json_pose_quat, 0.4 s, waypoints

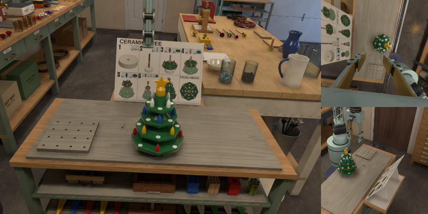R 503 -367 392, -1 -1 -100, -100 -1 1, 71. Camera -282 -390 613, 85 -3 -52, 0 -100 6
{"arm": {"position": [0.503, -0.367, 0.392], "rotation": [0.009, 0.711, -0.703, 0.001], "gripper": 0.071}}

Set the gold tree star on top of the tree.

{"arm": {"position": [0.506, -0.365, 0.391], "rotation": [0.001, 0.712, -0.703, 0.000]}}
